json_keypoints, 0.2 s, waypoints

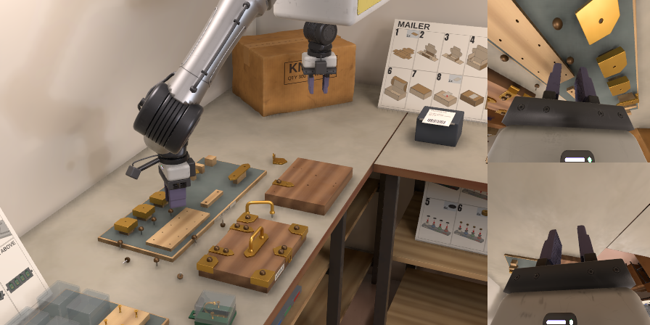R 197 -400 947, 0 0 -100, -86 -50 0, 30. L 292 238 859, 0 0 -100, 74 -68 0, 26. Base. Camera -539 1464 1648, 42 -80 -43, -89 -46 -1
{"right": {"points": [197.0, -400.3, 1067.5, 218.4, -387.3, 947.5, 175.3, -412.4, 947.4]}, "left": {"points": [292.5, 237.8, 979.0, 309.4, 222.0, 859.1, 275.5, 253.1, 859.0]}, "base": [0.0, 0.0, 0.000]}

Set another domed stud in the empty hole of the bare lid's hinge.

{"right": {"points": [197.1, -400.2, 1067.4, 218.3, -387.1, 947.4, 175.6, -412.6, 947.4]}, "left": {"points": [292.9, 237.3, 964.9, 309.9, 221.7, 844.9, 276.0, 252.7, 844.9]}, "base": [0.0, 0.0, -0.001]}
